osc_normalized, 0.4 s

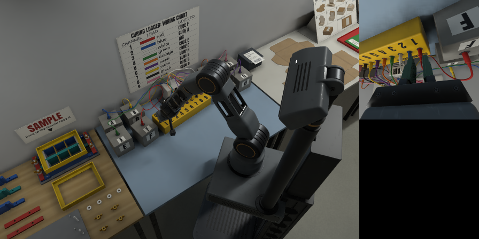R 502 -137 128, 37 -33 -87, 67 75 0, 18. Base. Camera 79 667 1242, 24 -57 -78, -94 -34 -4

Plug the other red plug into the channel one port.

[-0.174, 0.163, 0.255, -0.005, 0.002, 0.000, 0.23, 0.000, 0.000, 0.000]
